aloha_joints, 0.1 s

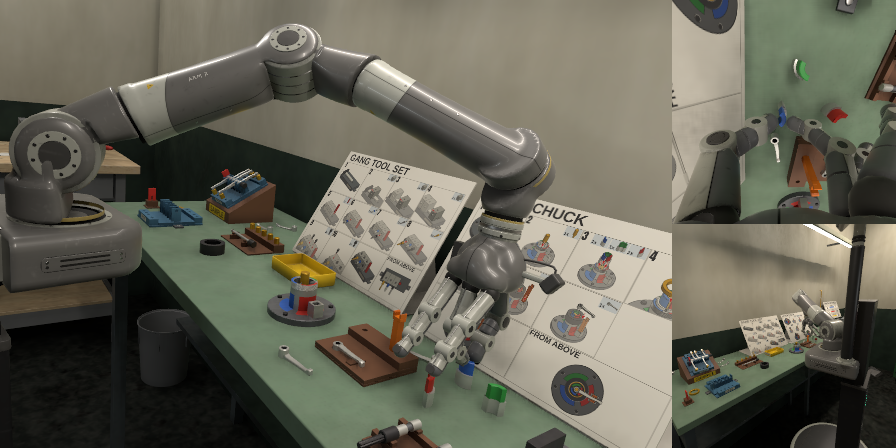R joints 24 60 -52 71 16 85 85, 453 -529 56, -10 0 -99, -99 7 10, 11, tips 0 -21 174, 30 122 158, 0 14 175, -30 119 162. Torso joints 780. Base. Camera -191 -857 390, 69 68 -24, 72 -69 12
[0.417, 1.042, -0.907, 1.243, 0.273, 1.487, 1.481, 0.07, 0.000, -0.021, 0.174, 0.030, 0.122, 0.158, 0.000, 0.014, 0.175, -0.030, 0.119, 0.162, 0.780, 0.000, 0.000, 0.000]

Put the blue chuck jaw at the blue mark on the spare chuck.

[0.418, 1.048, -0.904, 1.244, 0.282, 1.475, 1.484, 0.07, 0.000, -0.021, 0.175, 0.030, 0.123, 0.158, 0.000, 0.016, 0.176, -0.030, 0.123, 0.158, 0.780, 0.000, 0.000, 0.000]
